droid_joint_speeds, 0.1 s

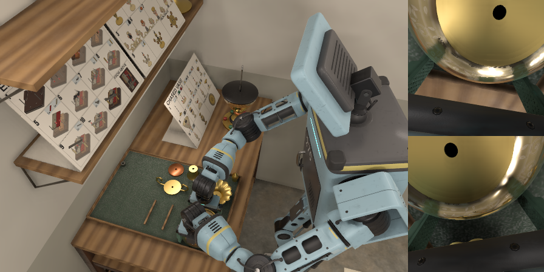R joints 66 1 -81 63 57 -86 -13, 453 10 21, -2 -6 -100, 96 -27 0, 110. L joints 62 22 -72 74 55 -85 -57, 491 152 20, 1 5 -100, -97 26 0, 110. Torso joints 517. Base. Camera 418 722 1274, 3 -67 -74, -100 -4 -1

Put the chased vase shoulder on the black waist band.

[0.01, 0.02, 0.01, 0.05, 0.00, -0.02, 0.02, 0.00, 0.00, 0.01, 0.00, 0.04, 0.00, -0.02, 0.03, 0.01, 0.001, 0.000, 0.000, 0.00]
